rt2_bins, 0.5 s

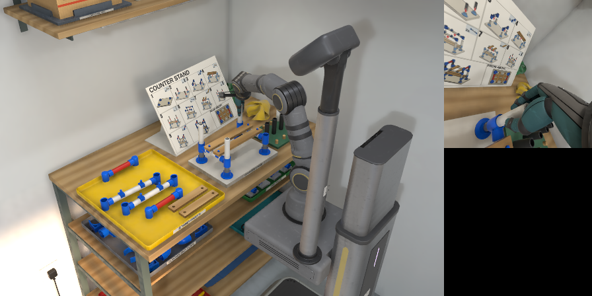R 522 -188 155, 1 -1 -100, 61 -79 1, 16, tips 13 23 105, 18 51 106, 3 51 105. Base. Camera -541 1062 1097, 56 -60 -57, -73 -68 0

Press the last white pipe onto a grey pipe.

0 127 124 168 128 128 128 146 128 122 128 128 138 128 128 137 128 128 128 128
